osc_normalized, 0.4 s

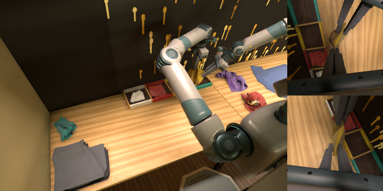R 597 -85 305, 29 50 -82, 86 -50 -1, 15. L 633 -24 352, 1 0 -100, -100 4 -1, 3. Base. Camera -116 633 1097, 63 -25 -73, -37 -93 -1

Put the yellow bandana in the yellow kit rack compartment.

[-0.004, 0.000, 0.000, -0.012, -0.012, 0.000, 0.90, 0.000, 0.000, 0.000, 0.000, 0.000, 0.000, 1.00, 0.000, 0.000, 0.000]
